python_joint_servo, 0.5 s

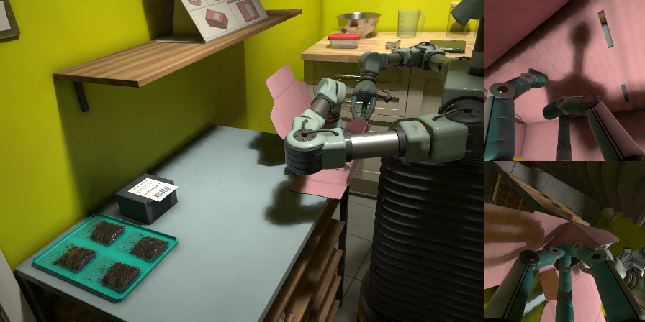R joints 82 69 -78 129 -80 69 120, 354 -156 852, -5 71 -70, -4 70 71, 0, tips 0 -5 146, 6 2 146, -4 3 147. L joints 86 33 -79 124 -122 103 153, 397 56 813, 3 -25 -97, -6 97 -25, 49, tips 0 -21 116, 31 -19 145, -33 -20 147. Torso joints 185. Base. Camera 87 1147 1413, 45 -75 -48, -88 -47 -8
right.servo_j([1.428, 1.202, -1.363, 2.250, -1.403, 1.196, 2.100])
right.gripper.move(0.000)
right.move_thumb(0.000, -0.005, 0.146)
right.move_index(0.006, 0.002, 0.146)
right.move_middle(-0.004, 0.003, 0.147)
left.servo_j([1.507, 0.573, -1.375, 2.164, -2.121, 1.791, 2.662])
left.gripper.move(0.049)
left.move_thumb(0.000, -0.021, 0.116)
left.move_index(0.031, -0.019, 0.145)
left.move_middle(-0.033, -0.020, 0.147)
torso.move(0.185)
base.move(0.000, 0.000, 0.000)

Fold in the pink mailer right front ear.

right.servo_j([1.450, 1.033, -1.372, 2.150, -1.402, 1.267, 2.023])
right.gripper.move(0.049)
right.move_thumb(0.000, 0.024, 0.123)
right.move_index(-0.031, -0.018, 0.109)
right.move_middle(0.033, -0.019, 0.107)
left.servo_j([1.499, 0.565, -1.393, 2.157, -2.129, 1.794, 2.660])
left.move_index(0.031, -0.019, 0.146)
left.move_middle(-0.034, -0.019, 0.148)
